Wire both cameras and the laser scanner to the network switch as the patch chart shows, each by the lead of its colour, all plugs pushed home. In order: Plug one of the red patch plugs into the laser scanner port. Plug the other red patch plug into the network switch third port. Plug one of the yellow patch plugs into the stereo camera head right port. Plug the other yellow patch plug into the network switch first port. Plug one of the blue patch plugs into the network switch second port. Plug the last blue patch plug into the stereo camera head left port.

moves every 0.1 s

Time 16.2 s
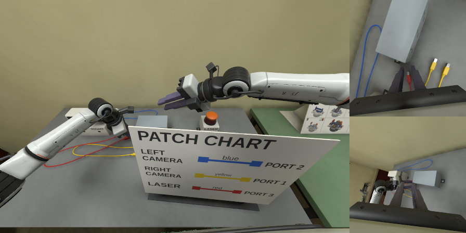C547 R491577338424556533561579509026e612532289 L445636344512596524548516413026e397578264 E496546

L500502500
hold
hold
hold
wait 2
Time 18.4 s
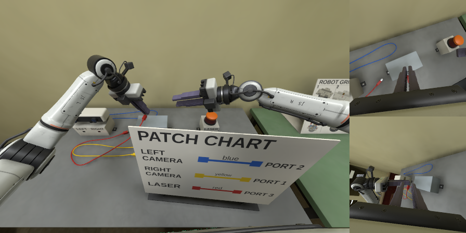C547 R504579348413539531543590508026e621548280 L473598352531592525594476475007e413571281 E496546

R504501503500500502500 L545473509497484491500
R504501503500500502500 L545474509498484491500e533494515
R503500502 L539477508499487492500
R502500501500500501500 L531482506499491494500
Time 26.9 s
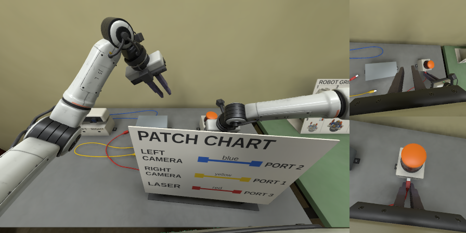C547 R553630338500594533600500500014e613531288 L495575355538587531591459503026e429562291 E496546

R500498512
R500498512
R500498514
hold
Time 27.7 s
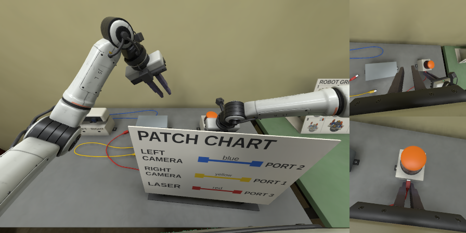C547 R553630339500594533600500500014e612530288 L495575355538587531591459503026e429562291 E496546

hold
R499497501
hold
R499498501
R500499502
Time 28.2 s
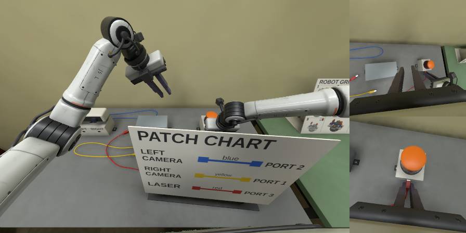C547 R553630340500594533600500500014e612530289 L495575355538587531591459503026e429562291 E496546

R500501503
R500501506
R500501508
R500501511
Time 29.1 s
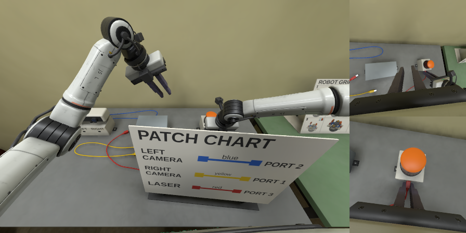C547 R553630341500595533600500500014e611531290 L495575356538587531591459503026e429562291 E496546

R500501499
R500501498
hold
hold
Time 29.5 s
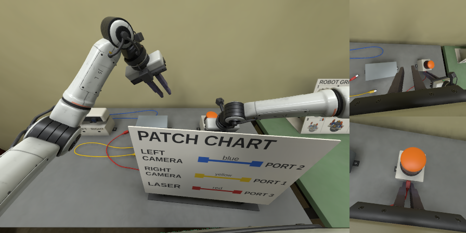C547 R553630340500594535600500500014e612531289 L495575355538587531591459503026e429562291 E496546

hold
hold
R500500498500500500512 L500500500500500500503
hold
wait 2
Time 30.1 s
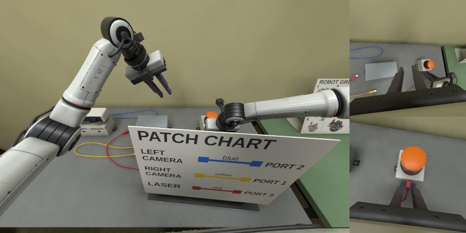C547 R553630340500594535600500500026e613531289 L495575355538587531591459503029e429562291 E496546

R500498499
R500487496499499500500 L498501500500501501500
R501474491498499502500 L493502499500502501500
R502462484496498505500e521482479 L482505497502505503500
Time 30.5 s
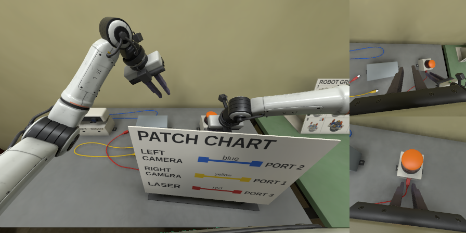C547 R553622337497594533600503501026e615529286 L492576355537588530592461501029e428562291 E496546

R502455479494497509500e526482471 L471509495503508505500
R501453477492496512500e529488465 L461514494503511507500e466501488
R500455478490495514500e526495466 L455517493504514508500e462500486
R497459481490496515500e521500471 L454518493504516509500
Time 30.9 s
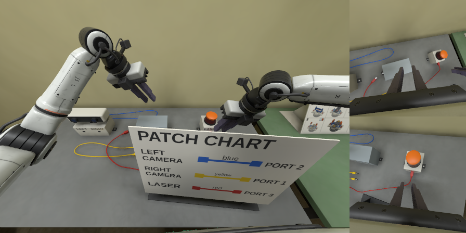C547 R553602328477595521597522506026e627523272 L474582352533590529594472481029e415563286 E496546

R494463485491497516500e515502477 L456519494504516510500
R492466489492499515500 L459520495504515510500
R489467492493501515500 L461520496504515510500
R486468496494503514500 L464521496504515511500
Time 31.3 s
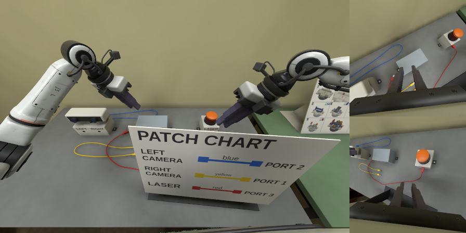C547 R549586323456589511590544503026e632524264 L456591350525592528590488458029e403565278 E496546

R483469500496505513500 L467522497504515511500
R479470504497507511500 L470523498505514511500
R476471509498509510500 L474524498504514511500
R471471514500512510500 L480526500504514511500
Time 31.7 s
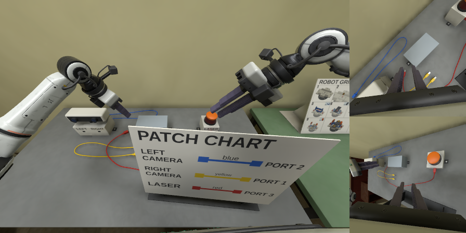C547 R539573326443581514581558490026e632523264 L444601349516594530579506439029e395566271 E496546

R468471519502515509500 L484529502504514512500
R465473522503516507500e487481514 L490531502504513511500
R465476524503517505500 L497532502504511510500
R470481522503514504500 L501531503503508508500
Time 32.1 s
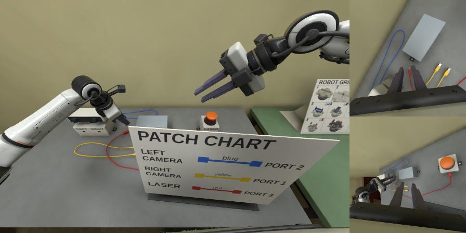C547 R524562335441575531570566474026e626516270 L441616350506594534563522426029e394569268 E496546

R478487517502510502500 L504529503502505505500
R488493511502506501500 L504521502501503502500
R495497505501503501500 L502513501
L501506500
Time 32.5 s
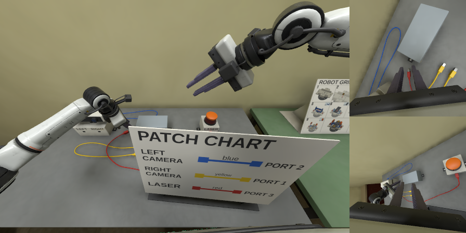C547 R519559339443573537567568470026e621511274 L442624351505594534560525424029e395572268 E496546

L501502500
hold
hold
L498512502500499501500
L497523505
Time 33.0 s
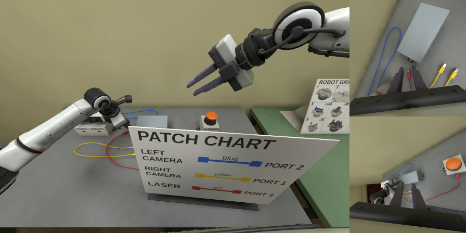C547 R519559339442573537567568470026e622511274 L442626351504594534560525424029e396573267 E496546

L496526505500499500500
L496523505
L497518503
L499511502
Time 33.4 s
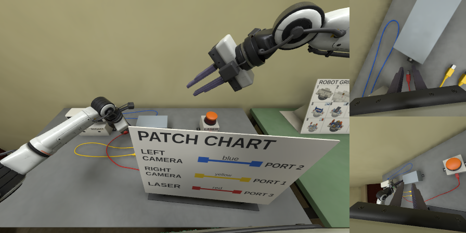C547 R519559339442573537567568470026e622511274 L440636353504594534561525425029e397576267 E496546

L499505501
hold
hold
L500502501501500500471
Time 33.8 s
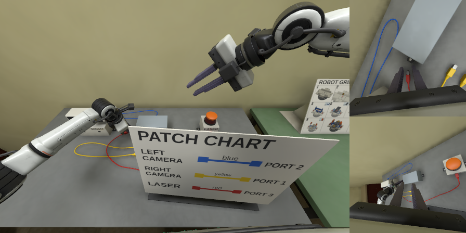C547 R519559339442573537567568470026e621511274 L440637354504594534561525425029e397576267 E496546

hold
hold
hold
hold
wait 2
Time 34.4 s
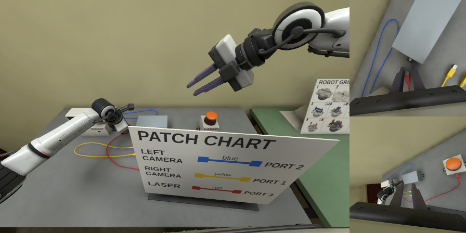C547 R519559339442573537567568470026e622511274 L440637354504594535561525425012e397576267 E496546

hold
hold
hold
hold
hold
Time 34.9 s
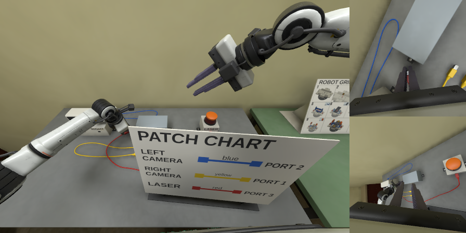C547 R519559339442573537567568470026e622511274 L440637354504594535561526425007e397576266 E496546

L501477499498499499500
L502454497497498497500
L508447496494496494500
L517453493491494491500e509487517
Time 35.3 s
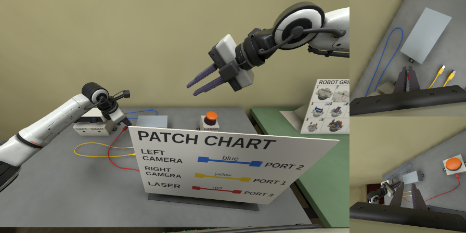C547 R519559339442573537567568470026e622511274 L443619352509595529566517426008e396571269 E496546

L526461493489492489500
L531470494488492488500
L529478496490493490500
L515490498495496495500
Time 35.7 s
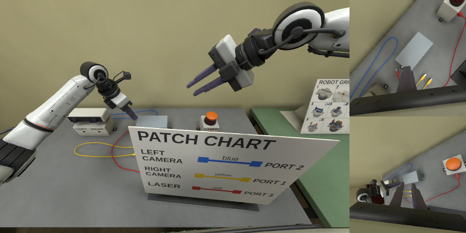C547 R519559339442573537567568470026e621511274 L455608350521596516574495433000e403568277 E496546

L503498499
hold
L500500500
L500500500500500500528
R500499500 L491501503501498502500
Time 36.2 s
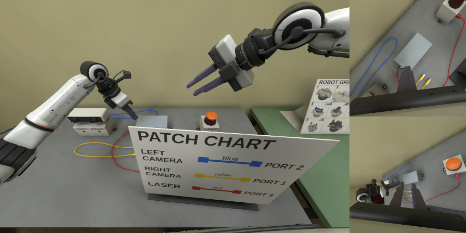C547 R519559339442573537567568470026e622511274 L455607349522596516574495433000e404567277 E496546

R499498500499499499500 L477503507502495505500
R497497501498498498500 L472510516503492506500
R496498501497497497500 L474519526505488507500
R498499501498498497500 L485526524505488506500
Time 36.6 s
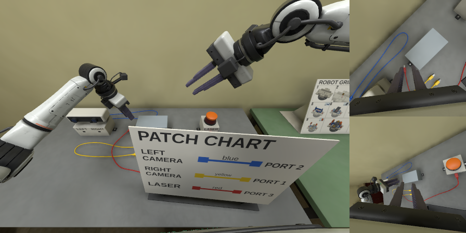C547 R518558339444576533570565470026e619510276 L444612356511597523582504443028e403567277 E496546

R499499501499499498500 L496529516503492503500
L501526508
L502518503501499501500
L500510501
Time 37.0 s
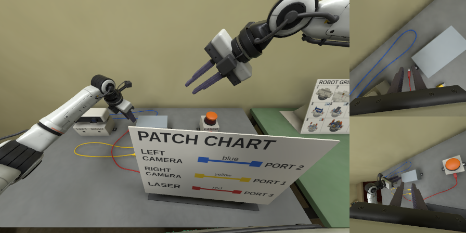C547 R518558340445577532571564470026e618510277 L443623361506596526586508450028e406570277 E496546

hold
L500501500
hold
hold
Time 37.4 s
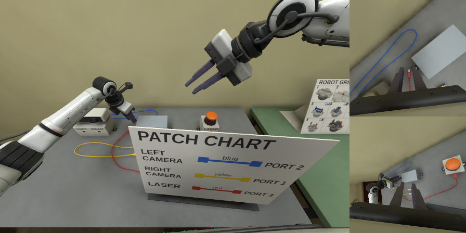C547 R518558340445577532571564470026e618510277 L443624361506596526586508450028e406571277 E496546

L500502500
L500511500500501500500
L500522501500502500500
L499526501
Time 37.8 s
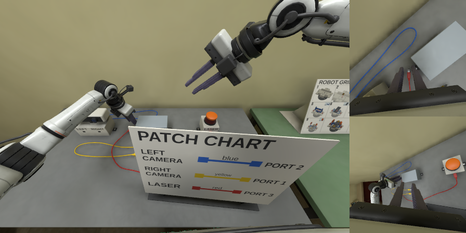C547 R518558340445577532571564470026e618510277 L443629361506596526585508449028e406572277 E496546

L499524501
L499518501
L500512500
L500505500
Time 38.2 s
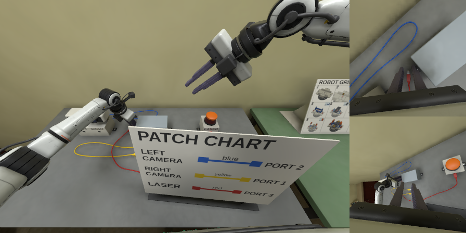C547 R518558340445577532571564470026e618510277 L443637362506596526585508448028e407575276 E496546

hold
hold
L499501500500500500472
hold
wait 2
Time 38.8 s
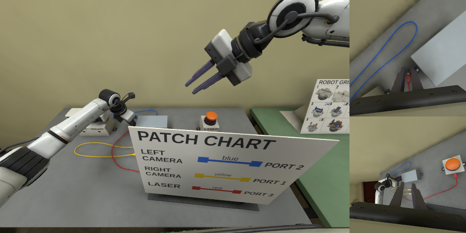C547 R518558340445577532571564470026e618510277 L443637362506596526585508448008e407575276 E496546

hold
hold
hold
hold
L499487500
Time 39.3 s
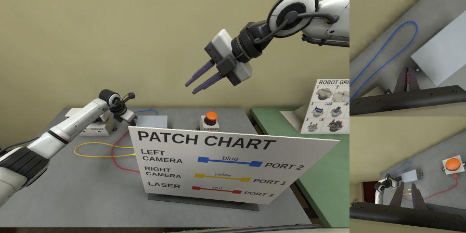C547 R518558340445577532571564470026e618510277 L443637362506596526585508448007e407575275 E496546

L496473498
L489463493500500498500
L486461487499500495500
L504462484495498491500e491493497
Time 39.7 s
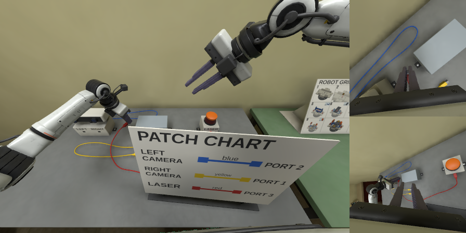C547 R518558340445577532571564470026e618510277 L439623358510596526586506448007e401570273 E496546

L528466484492496488500
L543469487491495486500
L546470490491494486500
L546471492490494486500
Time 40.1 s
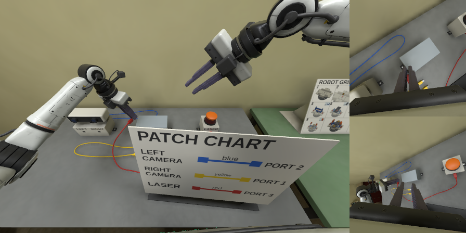C547 R518558340445577532571564470026e618510277 L454608353527595516588482456007e405569278 E496546

L546471493490494487500
L547470494491493487500
L547470494491493487500
L546469496490494486500
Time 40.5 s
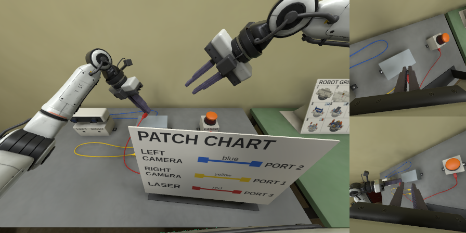C547 R518558340445577532571564470026e618509277 L475595350545589506586459469007e414566284 E496546

L545469496490494486500
L545468496491493487500e524497510
L545468497491493487500
L545468498491494487500
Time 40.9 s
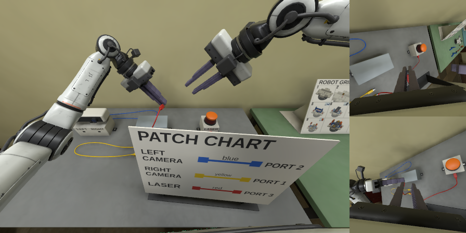C547 R518558340445577532571564470026e618509277 L495581348562579499578439485007e425563289 E496546

L544468498491494488500
L537473498492495490500
L528478499495496492500
L518485499497497495500
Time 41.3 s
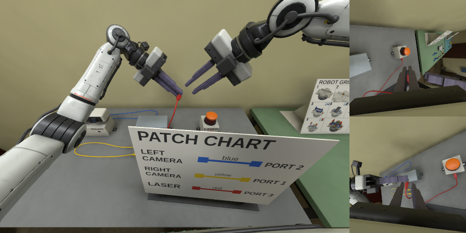C547 R518558340445577532571564470026e618510277 L511569347573568495568427499007e433560292 E496546

L510491500
L504495500499500499500
L502498500
hold
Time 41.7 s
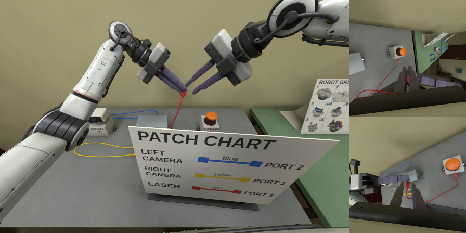C547 R518558340445577532571564470026e618510277 L514566347575566495566425501007e435559293 E496546

hold
hold
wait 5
R492509499499501499500
R485517499
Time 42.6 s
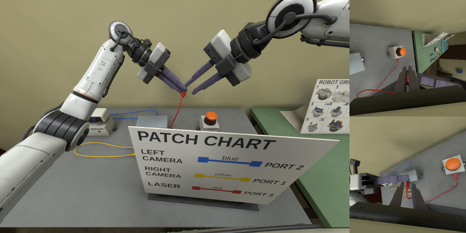C547 R517560340445577532571563469026e617509278 L514566347575566495567425500007e435559293 E496546

R485517500499501500500
R490512500
R494507500
R496504500
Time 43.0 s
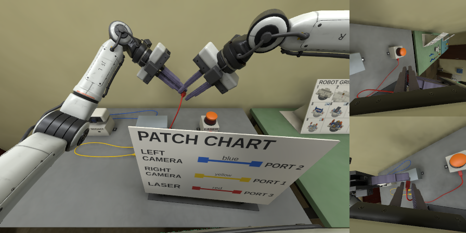C547 R512565339446578532571563468026e614509281 L514566347575566495567425500007e435559293 E496546

hold
hold
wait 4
R500500500500500500474
hold
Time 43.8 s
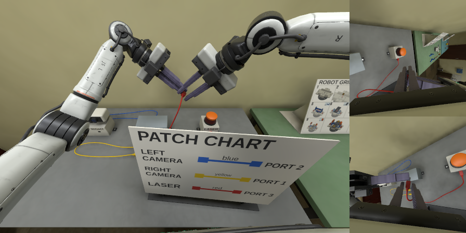C547 R511566339445578532571563468026e614509281 L514566347575566495566425501007e435559293 E496546

hold
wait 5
L500500500500500500519
hold
hold
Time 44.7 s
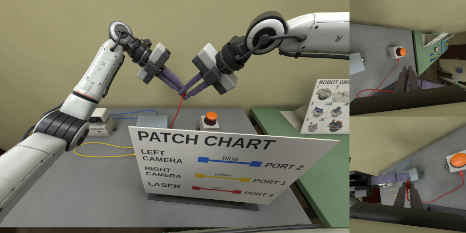C547 R511566339446578532571563468014e614509281 L514566347575566495567425500007e435559293 E496546

hold
hold
hold
L496496502
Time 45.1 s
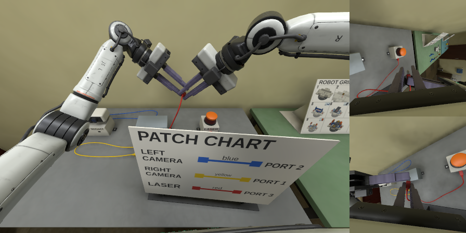C547 R511566339446578532571563468014e614509281 L514566347575566495567425500026e435559293 E496546

L488490505
R496510500499499497500 L485488511
R490528501497496491500 L490491517
R484541499497494487500 L494496518
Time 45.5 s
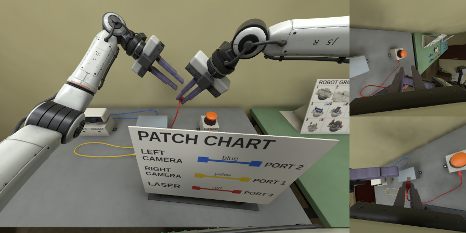C547 R508574340451583527578555469014e609509285 L509562353575566495566425500026e435553294 E496546

R479544494499493485500e459494524 L496499515
R477543489502493485500e454492521 L498499511
R477542487503493485500 L498498508501499500500
R478542487504493484500 L498499507
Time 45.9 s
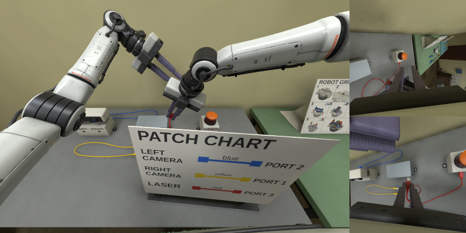C547 R498593335470592525591536480014e589507295 L508561358575566495566425500026e437548296 E496546

R478542488505492484500 L499499506
R479542489505492485500 L499499505
R480542489505493485500 L499499505
R482543491505493486500 L499499505
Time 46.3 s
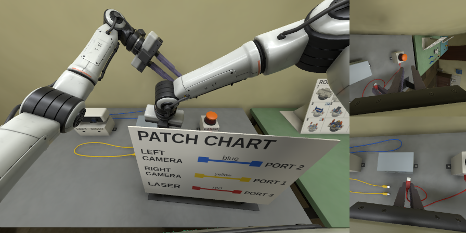C547 R489612330489595529599513493014e564510300 L507561360575566495566425500026e439545296 E496546

R484545493505493487500e446520502 L499500504
R487541496504495490500 L500500503
R492531498503497494500
R497520500502498498500e492518502 L500500501
